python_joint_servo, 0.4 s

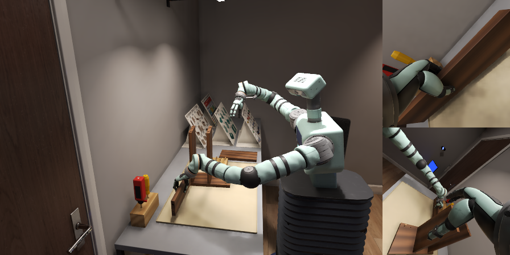R joints 85 85 -44 114 145 -66 0, 437 -149 392, 11 29 -95, 33 89 31, 81, tips 13 -11 103, 18 89 104, 3 89 106. L joints 72 39 -57 65 67 -70 62, 689 183 79, 0 0 -100, -100 1 0, 12, tips 13 -28 104, 18 -52 105, 3 -53 105. Torso joints 230. Base. Camera 349 1390 821, 21 -93 -31, -98 -21 -4
right.servo_j([1.483, 1.490, -0.771, 1.994, 2.527, -1.146, 0.007])
right.gripper.move(0.081)
right.move_thumb(0.013, -0.011, 0.103)
right.move_index(0.018, 0.089, 0.104)
right.move_middle(0.003, 0.089, 0.106)
left.servo_j([1.256, 0.689, -0.986, 1.140, 1.175, -1.225, 1.088])
left.gripper.move(0.012)
left.move_thumb(0.013, -0.028, 0.104)
left.move_index(0.018, -0.052, 0.105)
left.move_middle(0.003, -0.053, 0.105)
torso.move(0.230)
base.move(0.000, 0.000, 0.000)

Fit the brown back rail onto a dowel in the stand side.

right.move_thumb(0.013, -0.011, 0.104)
right.move_middle(0.003, 0.090, 0.106)
left.servo_j([1.302, 0.737, -0.990, 1.259, 1.145, -1.305, 1.087])
left.gripper.move(0.000)
left.move_thumb(0.016, -0.050, 0.095)
left.move_index(0.016, -0.037, 0.099)
left.move_middle(0.004, -0.046, 0.101)
